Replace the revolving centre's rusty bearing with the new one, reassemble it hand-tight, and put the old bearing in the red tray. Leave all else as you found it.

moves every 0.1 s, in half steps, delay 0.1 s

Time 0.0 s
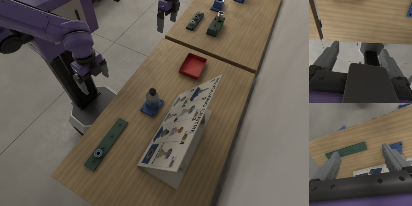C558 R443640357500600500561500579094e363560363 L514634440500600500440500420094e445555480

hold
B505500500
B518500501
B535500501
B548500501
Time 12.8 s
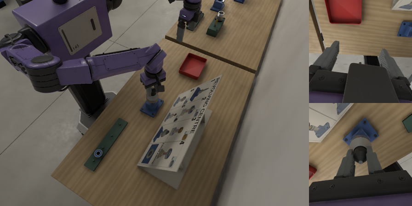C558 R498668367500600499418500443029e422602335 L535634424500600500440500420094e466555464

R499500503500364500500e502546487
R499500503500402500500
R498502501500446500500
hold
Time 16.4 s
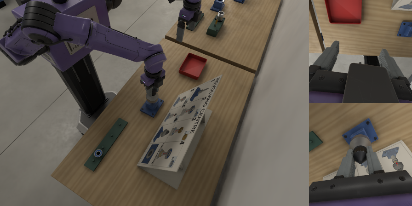C558 R499668367500600500568500573029e423578358 L535634424500600500440500420094e466555464

R503500501500354500500e494538441
R503500501500354500500e496542445
R503498501500354500500e497542451
R503498501500354500500e499542454
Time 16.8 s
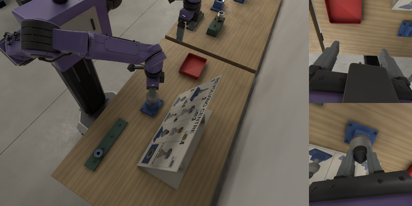C558 R499668367500600500481500598029e422585347 L535634424500600500440500420094e466555464

R503498501500354500500e499544457
R503498501500354500500e500544461
R504498502500354500500e501546465
R504498502500354500500e500548468
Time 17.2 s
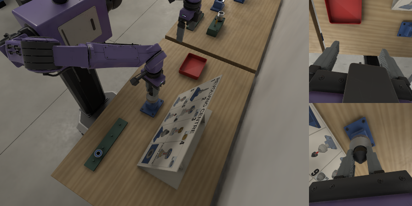C558 R499668367500600500420500561029e422590342 L535634424500600500440500420094e466555464

R504498502500354500500e500548472
R504500502500354500500e501550474
R504500502500354500500e500548477
R504500502500354500500e501550478
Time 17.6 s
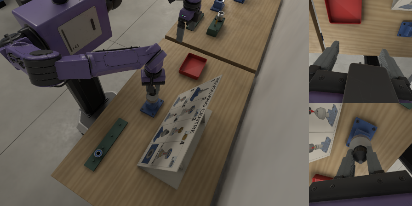C558 R498668367500600499404500471029e422600336 L535634424500600500440500420094e466555464

R503500501500354500500e502548483
R503500501500354500500e503548485
R504500502500362500500e503546489
R503500501500402500500
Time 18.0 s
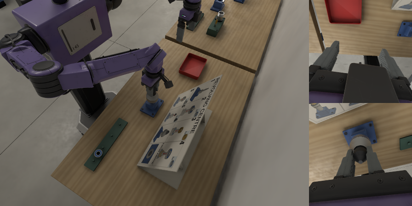C558 R498668367500600500448500415029e422606334 L535634424500600500440500420094e466555464

R503500501500446500500
hold
hold
hold
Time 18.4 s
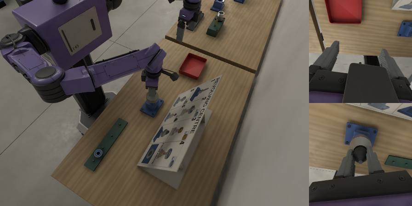C558 R498668367500600500488500401029e422610333 L535634424500600500440500420094e466555464

R500500500500500500500
hold
hold
hold
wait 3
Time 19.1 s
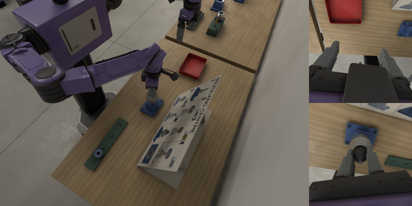C558 R498668367501600500489500401029e422610333 L535634425500600500440500420094e466555464

hold
R500500500500508500515
R500500500500546500510
R501500502500590500500
R500498500500626500500e500460512
R500498500500640500500e499458514
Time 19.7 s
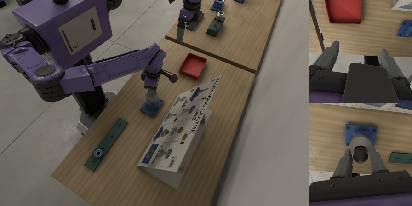C558 R498668367500600500460500408039e422605334 L535634424500600500440500420094e466555464

R500498500500644500500e497458515
R500500500500644500500e498454520
R500500500502644499500e500454523
R498500501502644499500e499454526
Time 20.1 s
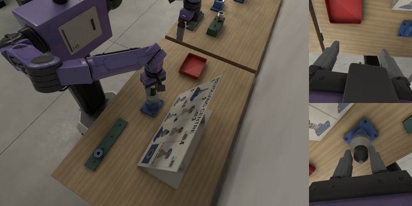C558 R498668367500600500409500458039e422600336 L535634425500600500440500420094e466555464

R498500501500644500500e500454528
R500498500500644500500e502456531
R500500500501642502500
R500500500500642500500
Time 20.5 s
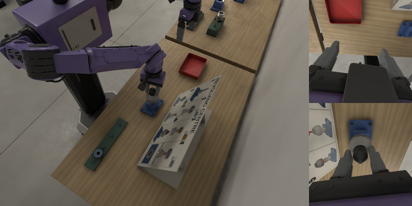C558 R499668367500600500408500540039e422592340 L535634425500600500440500420094e466555464

R500500500500642500500
R500498500500644500500e501460543
R500498500502644499500e501464543
R500498500502644499500e501468543
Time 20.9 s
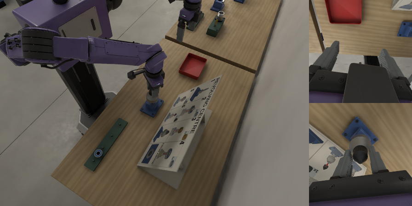C558 R499668367500600500478500597039e422583349 L535634425500600500440500420094e466555464

R500498500500644500500e503466549
R500498500500644500500e505470553
R500498500500644500500
R500500500500642500500
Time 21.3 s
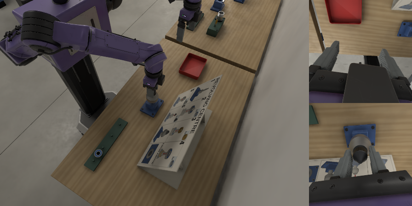C558 R499668367500600500549500587039e423579355 L535634424500600500440500420094e466555464

R500500500500642500500
R500498500500628500461
R500498500500550500500e500494516
R500498500500462500500
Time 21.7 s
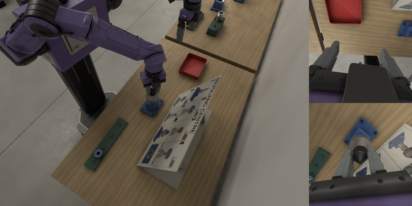C558 R499668367500600500597500524029e423576366 L535634425500600500440500420094e466555464

R500498500500390500500
R500498500500362500500
R500498500502354499500e492524438
R500498500502354499500e494528437
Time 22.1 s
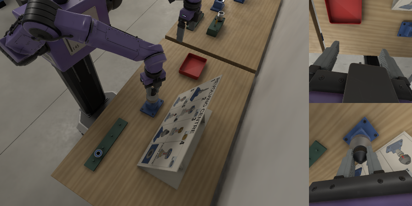C558 R499668367500600500582500557029e423577361 L535634424500600500440500420094e466555464

R500498500500356500500e495532438
R500498500500356500500e495534443
R500498500500356500500e495538447
R498498501500356500500e496540452
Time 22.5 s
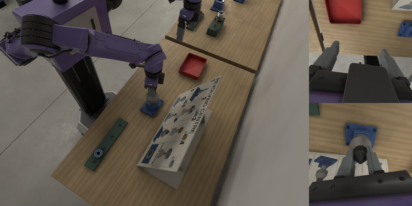C558 R499668367500600500501500600029e422583349 L535634424500600500440500420094e466555464

R498498501500356500500e498540455
R498498501500358500500e497542458
R498498501500356500500e499544462
R500498500500356500500e501546465
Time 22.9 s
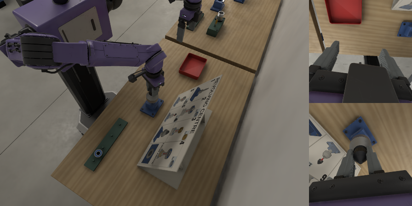C558 R499668367500600500427500568029e421590342 L535634424500600500440500420094e466555464

R500498500500356500500e501546469
R501498502500358500500e503546473
R501498502500358500500e502546476
R501498502500356500500e503546477
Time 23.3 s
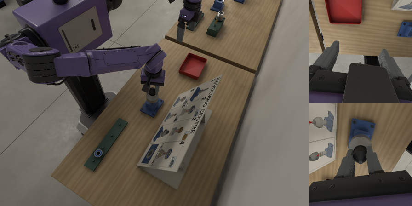C558 R498668367500600500400500501029e421596338 L535634425500600500440500420094e466555464

R501498502500356500500e502546480
R501500502500356500500e502548483
R501498502500356500500e501546486
R498498501500364500500e502544487
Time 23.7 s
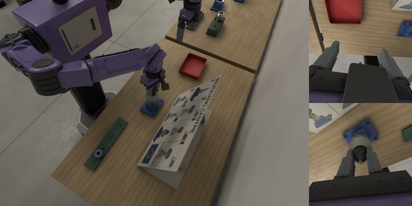C558 R498668367500600500440500420029e422606334 L535634424500600500440500420094e466555464

R498498501500402500500
hold
hold
hold
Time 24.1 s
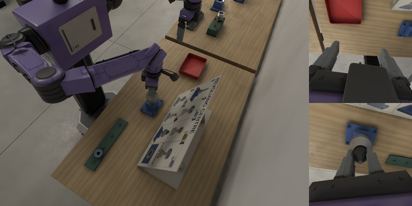C558 R498668367500600500488500401029e422610332 L535634424500600500440500420094e466555464

hold
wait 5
R498498504500546500514
R498498504500592500510e498468508
R498498504500630500500e498456513
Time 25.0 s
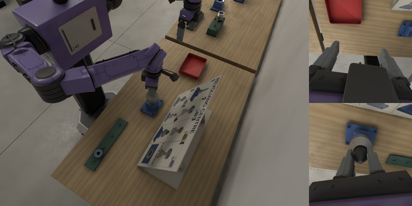C558 R498668367500600500469500405041e422608333 L535634424500600500440500420094e466555464

R499498503500642500500e497456515
R501498502500644500500e499454519
R502498499500644500500e500454521
R501498497500644500500e500454523
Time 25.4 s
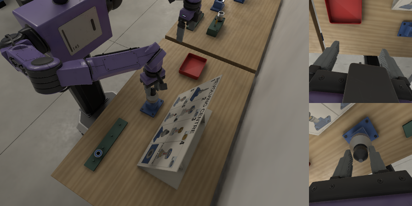C558 R498668368500600500414500449039e422602335 L535634425500600500440500420094e466555464

R501500497500644500500e499454526
R499500498500644500500e500454528
R499498498500644500500e499454531
R500498500500644500500e501454534
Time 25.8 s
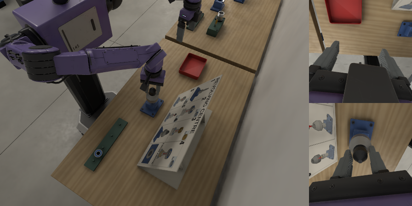C558 R498667368500600500408500540039e421592340 L535634425500600500440500420094e466555464

R500498500500644500500e500456537
R501498502502642499500
R500498500502642499500
R500498500500642500500
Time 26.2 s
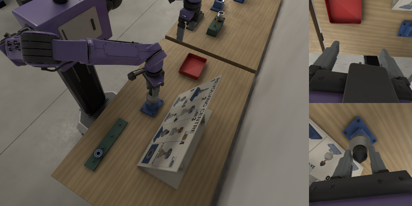C558 R499667368500600500468500595039e422585347 L535634425500600500440500420094e466555464

R500498500500644500500e503464549
R500498500500644500500e504470551
R500500500502644499500e503474549
R500500500500644500500e504474555
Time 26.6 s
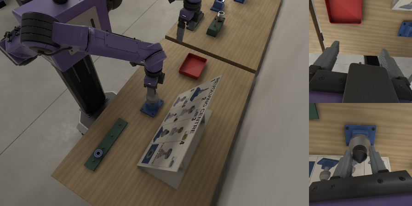C558 R499667367500600500539500592039e422580353 L535634425500600500440500420094e466555464

R500500500500644500500
R500500500500644500500
R499500498500628500461
R499498498500550500500
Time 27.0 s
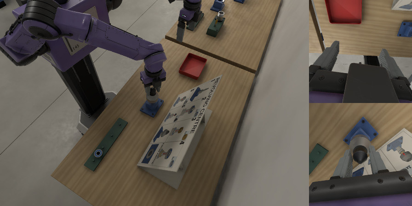C558 R499667367500600500595500532034e423576363 L535634425500600500440500420094e466555464

R500498500500460500500
R500498500500388500500e494514448
R500500500502362499500
R500500500500356500500
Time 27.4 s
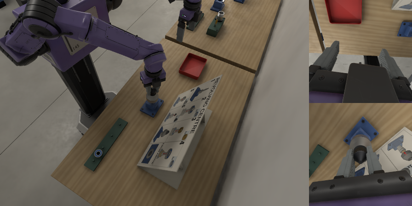C558 R499667367500600500587500549029e423576364 L535634425500600500440500420094e466555464

R500500500500356500500
R500498500500356500500e494532441
R500498500500356500500
R501498502500356500500
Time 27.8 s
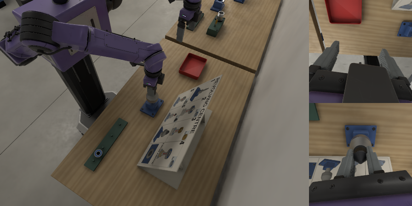C558 R498667367500600500512500599029e422581351 L535634424500600500440500420094e466555464

R501498502500356500500
R501498502500356500500e498544453
R501500502500356500500e499546454
R501498502500356500500e500548459
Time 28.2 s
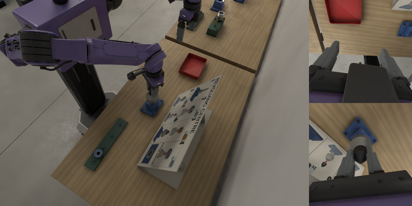C558 R498667367500600500442500581029e421586346 L535634424500600500440500420094e466555464

R499498503500356500500e501546465
R499498503500356500500e500546468
R499498503500356500500e501546469
R499498503500356500500e501546474
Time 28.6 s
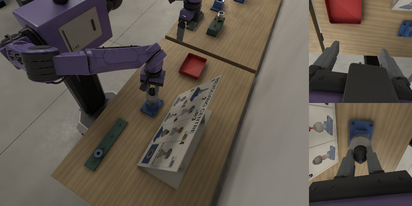C558 R498667367500600500401500512029e421594339 L535634424500600500440500420094e466555464

R499498503500358500500e503548477
R498498504500356500500e502548480
R498498504500356500500e502548483
R498498504500356500500e503546485
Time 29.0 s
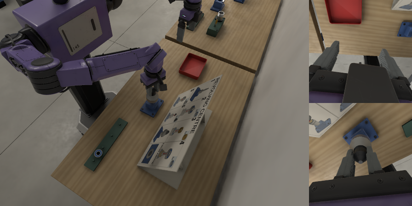C558 R498667367500600500425500434029e421602335 L536634424500600500440500420094e466555464

R496500505500364500500e502544487
R495500503500402500500
hold
hold
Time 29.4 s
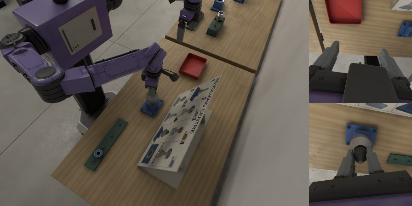C558 R498667367501600500486500401029e422609332 L536634424500600500440500420094e466555464

hold
hold
R498498501500500500500
hold
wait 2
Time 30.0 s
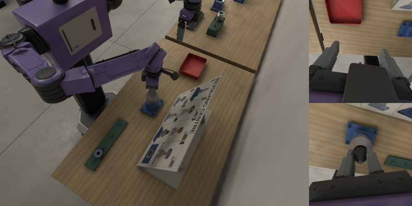C558 R498667367501600500489500401029e422610332 L535634424500600500440500420094e466555464

R500500500
hold
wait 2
R498500501500508500515
R498498501500544500510
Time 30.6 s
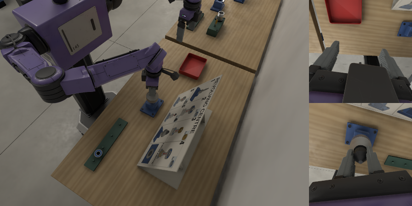C558 R498667367501600500489500401029e422610333 L535634425500600500440500420094e466555464

R498498504500586500500e500470507
R499498503500620500500e500460512
R499500503500632500500e500460516
R500500500500636500500e498458517
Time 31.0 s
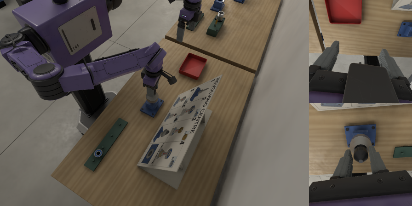C558 R498667367501600500444500417039e422604334 L535634425500600500440500420094e466555464

R502500499500636500500e499456519
R501498497500636500500e500456521
R500498500500636500500e500456523
R500500500500636500500
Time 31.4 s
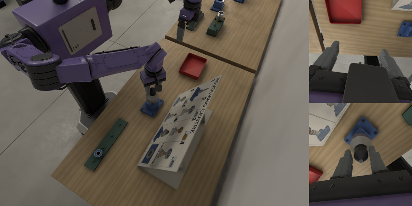C558 R499667368500600500404500471039e422599336 L535634425500600500440500420094e466555464

R500498500500636500500
R500498500500636500500e499456531
R499498498502636499500e499460531
R499498498502634499500e500462532
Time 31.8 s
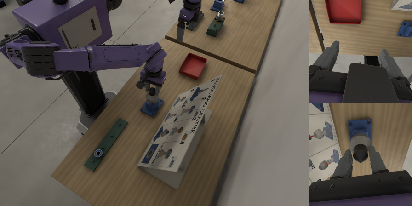C558 R499667368500600499412500548039e422591341 L535634425500600500440500420094e466555464

R501500497500634500500e500462537
R500498500500634500500e503462542
R500500500500636500500e502464545
R498500501500636500500e502466547
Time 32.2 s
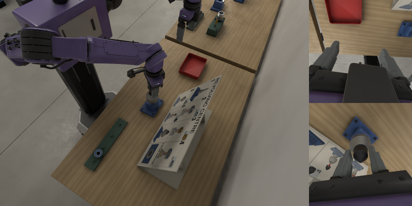C558 R499667367500600500472500596039e422585347 L535634424500600500440500420094e466555464

R498500501500636500500e503468549
R498498501502636499500e504470551
R500498500502636499500e504472551
R500498500500636500500e505476553
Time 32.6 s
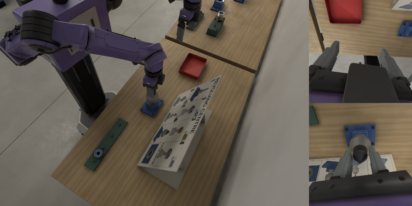C558 R499667367500600500549500587039e422579356 L535634425500600500440500420094e466555464

R500498500500620500461
R500500500500548500500
R501500502502462499500
R501500502500396500500
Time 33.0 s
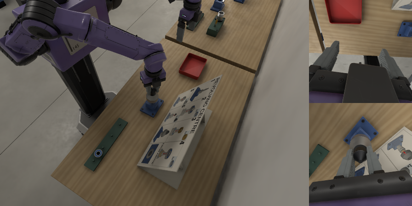C558 R499667367500600500593500537029e423576363 L535634425500600500440500420094e466555464

R500502500500368500500
R501500502500362500500e495528443
R501500502500362500500e494534441
R501500502500364500500e495536443
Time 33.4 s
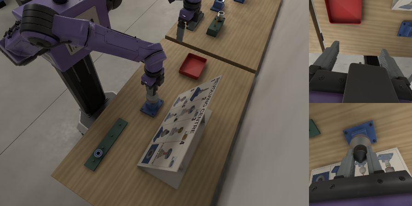C558 R499667367500600500543500590029e422580354 L535634425500600500440500420094e466555464

R501500502500364500500
R501500502500362500500
R501500502500362500500
R501500502500364500500e500544459
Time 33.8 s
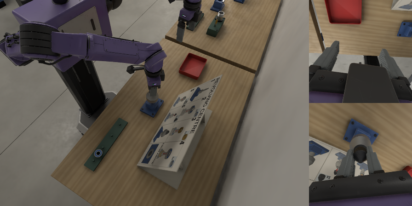C558 R499667367500600500475500597029e422584348 L535634424500600500440500420094e466555464

R502500503500364500500e500546461
R502500503500364500500e501548462
R502500503500362500500e502546467
R502498503500364500500e502544471
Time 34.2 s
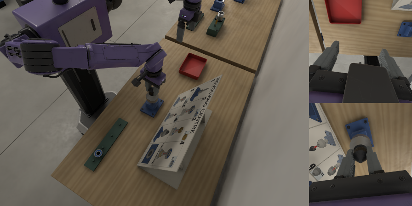C558 R498667367500600500414500551029e421591341 L535634424500600500440500420094e466555464

R502498503500364500500e501544474
R502496503500364500500e500544477
R502496503500362500500e502546480
R502496503500362500500e502546483
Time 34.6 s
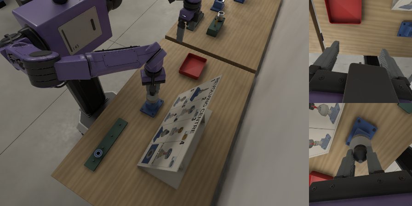C558 R498667367500600499403500474029e421598337 L535634424500600500440500420094e466555464

R502494503500364500500e503544485
R502494503500364500500e504542486
R501494502500372500500e503540489
R501496502500408500500
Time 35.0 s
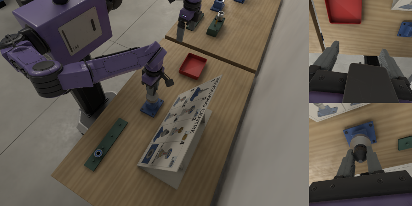C558 R498666367500600499459500409029e422607333 L535634424500600500440500420094e466555464

R501498502502450499500
hold
hold
R501498502500500500500
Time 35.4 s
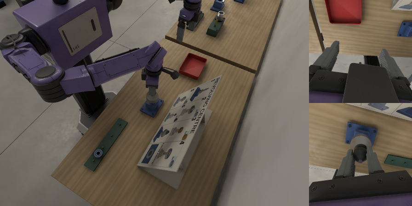C558 R498666367500600500489500401029e422609333 L535634424500600500440500420094e466556464

hold
hold
R501492502 L491506489500500500484
R500482500 L481512474
